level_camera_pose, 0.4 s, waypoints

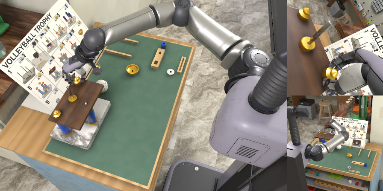R -245 687 535, 0 100 1, -99 0 -10, 20, tips 13 22 104, 20 55 105, 6 55 105, -8 36 47. Base. Camera 866, 0 83 56, 100 1 0
R439672384500600501401500490020t500500500i500500500m500500500r500500500 B500500500

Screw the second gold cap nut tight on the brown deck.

R439671384500600500407500538005t501512497i499494498m500493497
